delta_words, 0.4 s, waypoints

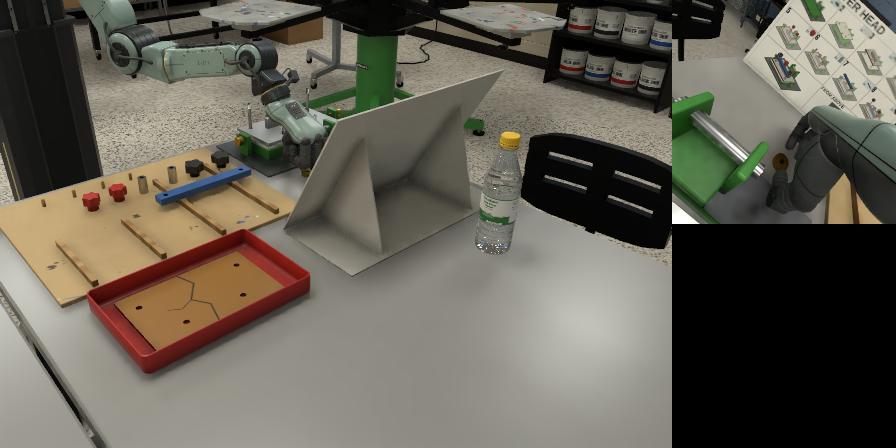R -57 582 1209, 0 100 0, 76 0 -65, 24, tips 22 26 129, 22 85 130, 8 53 90, -13 49 80. Base. Camera 1502, 1 51 86, 100 -1 0

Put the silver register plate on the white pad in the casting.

R down 8 near 1 tipaway 0 close 2t500501500i500499500m500500500r500500501 B500500500
